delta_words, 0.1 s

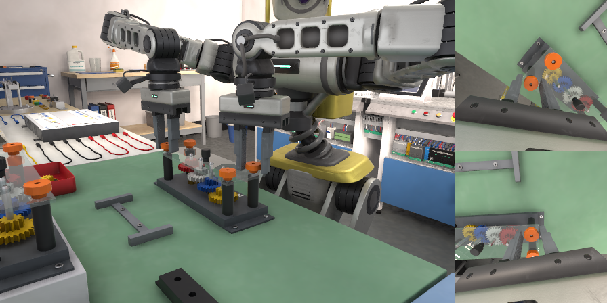R -131 190 766, 0 100 0, -72 0 70, 35. L 44 189 617, 0 100 0, -90 0 44, 35. Base. Camera 285, 0 26 97, 100 0 0

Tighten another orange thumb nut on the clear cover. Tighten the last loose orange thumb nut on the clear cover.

R left 1 away 1 ccw 26 L ccw 26 B500500500
